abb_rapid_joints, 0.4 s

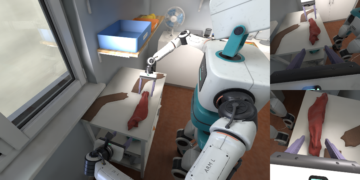R joints 84 53 -114 93 -58 45 -74, 453 -176 816, -2 56 -83, 100 4 0, 88. L joints 63 66 -81 80 -44 70 -95, 455 261 889, -3 -78 -62, -100 3 1, 84. Torso joints 378. Base. Camera 254 578 1545, 27 -70 -66, -94 -34 -2
T_ROB_R: MoveAbsJ [84.0,53.4,-113.7,92.8,-58.0,45.2,-74.0], vmax, fine, tool0;
T_ROB_R: g_MoveTo 88.4;
T_ROB_L: MoveAbsJ [63.0,65.9,-80.6,80.2,-43.6,69.8,-95.4], vmax, fine, tool0;
T_ROB_L: g_MoveTo 83.6;
Set_torso [378.3];
Set_base [0.0,0.0,0.0];

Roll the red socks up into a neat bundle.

T_ROB_R: MoveAbsJ [84.0,52.4,-114.6,92.5,-59.5,44.6,-72.6], vmax, fine, tool0;
